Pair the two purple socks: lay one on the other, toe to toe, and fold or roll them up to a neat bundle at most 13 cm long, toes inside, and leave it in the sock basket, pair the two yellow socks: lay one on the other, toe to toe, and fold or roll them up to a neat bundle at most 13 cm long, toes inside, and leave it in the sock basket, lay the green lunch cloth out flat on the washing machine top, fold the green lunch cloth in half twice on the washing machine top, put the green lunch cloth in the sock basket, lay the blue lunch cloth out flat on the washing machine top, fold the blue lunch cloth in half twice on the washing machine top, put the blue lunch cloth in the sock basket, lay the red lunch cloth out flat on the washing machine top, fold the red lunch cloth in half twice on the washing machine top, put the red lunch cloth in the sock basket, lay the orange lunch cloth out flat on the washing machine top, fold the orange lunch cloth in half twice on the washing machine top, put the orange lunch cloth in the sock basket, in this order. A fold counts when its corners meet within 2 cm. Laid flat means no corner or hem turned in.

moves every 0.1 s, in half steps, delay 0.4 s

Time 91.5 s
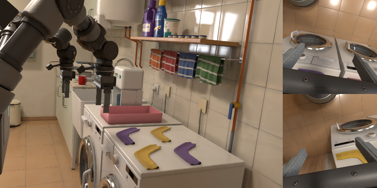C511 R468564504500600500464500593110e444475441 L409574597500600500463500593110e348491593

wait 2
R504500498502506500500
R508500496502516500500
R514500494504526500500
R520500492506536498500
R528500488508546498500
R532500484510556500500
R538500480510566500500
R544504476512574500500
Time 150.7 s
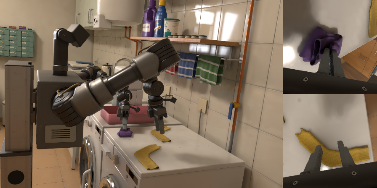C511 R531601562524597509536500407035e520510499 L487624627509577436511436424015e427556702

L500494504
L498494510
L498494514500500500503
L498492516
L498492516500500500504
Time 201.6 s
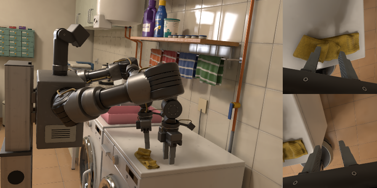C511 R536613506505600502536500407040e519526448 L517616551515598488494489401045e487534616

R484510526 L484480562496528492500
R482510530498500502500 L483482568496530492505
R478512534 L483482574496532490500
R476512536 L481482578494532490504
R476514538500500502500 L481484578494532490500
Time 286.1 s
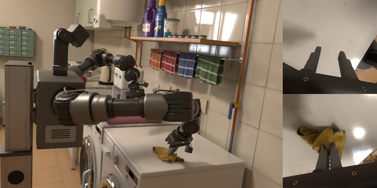C511 R544624554473585545415500448004e533548468 L504598635525593472425500434040e437528691

R500500500500500498497
R500498500500500500494
hold
R500500500500500500507
hold
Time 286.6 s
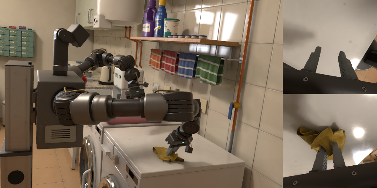C511 R544624554473585545414500448011e533548468 L505598635525593472425500434040e437528691

hold
hold
R500500500500500500513
R500500498
hold
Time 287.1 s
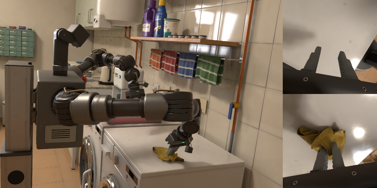C511 R544624554473585545414500448012e533548468 L505598635525593472425500434040e437528691

hold
R500500500500500500512
hold
hold
hold
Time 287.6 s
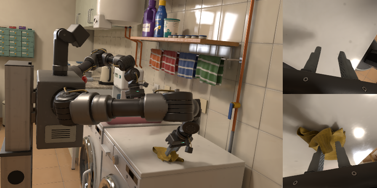C511 R544624554472585545415500448025e533548468 L504598635525593472425500434040e437528691

R500498498500500500513
hold
hold
hold
hold
R500496496
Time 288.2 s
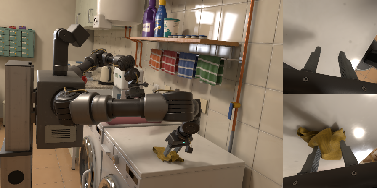C511 R544624554472585545415500448050e533548468 L504598635525593472425500434040e437528691

R502490494498500498500
R502480490496500498500e496478498
R502472488494500498500e494470500
R504466488494500496500e492466498
R504462486494500496500
R504460486494500496500
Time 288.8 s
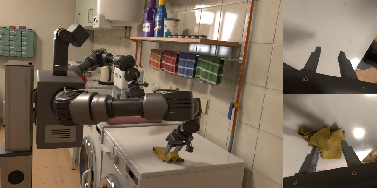C511 R544623553473585544414500448050e533548467 L505598635525593472425500434040e437528691

R504460484492500496500
R502464486492500496500
R502468488494500496500
R502476492496500498500
R502484494
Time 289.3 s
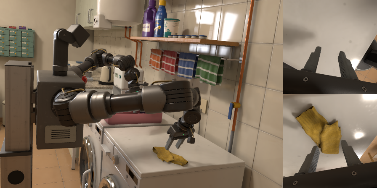C511 R545614549476588540414500448050e531540467 L504598635525593472425500434040e437528691

R500494496498500500500
R500498498
hold
hold
R500500500500498498497
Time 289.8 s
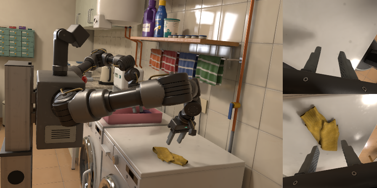C511 R545608547478590536414500448050e529534467 L504598635525593472425500434040e437528691

R500502500500494498496
R498502500498490496500
R498504500498486494500
R496504500498482492500
R496506498496480492496
R496506498496476492500
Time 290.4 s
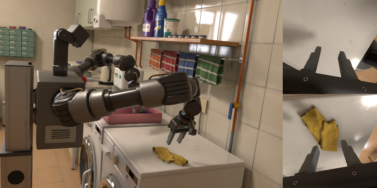C511 R545608547478591536415500447046e529534467 L504598635525593472425500434040e437528691

R496508498496472490500
R496510498496468488500
R496510498494466488497
R496510498494466486500e498478530
R496510498494464486500e496478528
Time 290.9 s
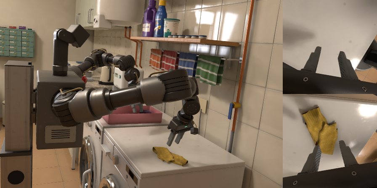C511 R545609546478593530425504434042e530532471 L504598635525593472425500434040e437528691

R496512498494462486500e496482528
R496514498494462486496e496484528
R496512498494462486500
R496512498494462486500
R496514498494462486500
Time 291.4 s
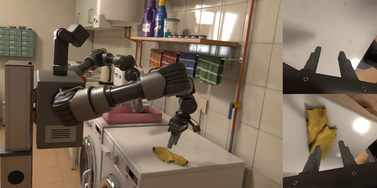C511 R544612546482597518451507413039e529527479 L504598635525593472425500434040e437528691

R496514498494462486496
R498514498494464488500
R498514500496466490500
R498516500496468490500
R498516498496470490497
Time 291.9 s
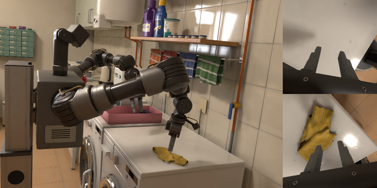C511 R543615546490599508484507401031e528524485 L504598635525593472425500434040e437528691

R498514498496474492500
R498514500496478494500
R498514500496480496500
R500516500498484496500
R500518500500486498500
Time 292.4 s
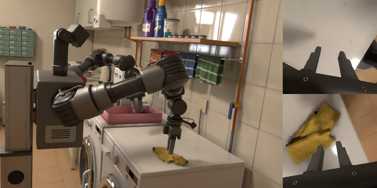C511 R542619545497600502513503401028e528523490 L504598635525593472425500434040e437528691

R500520500502488500497
R500524500504490502500e512526488
R500526498506492502500e514534480
R500526498506492502500
R500522500508494502500
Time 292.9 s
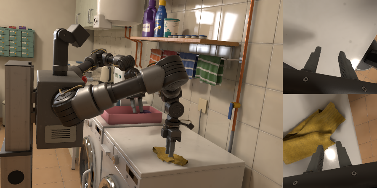C511 R542624545500600500528500404028e529525492 L504598635525593472425500434040e437528691

R500518500506496502500
R500512500504496502500
R500506500
hold
hold
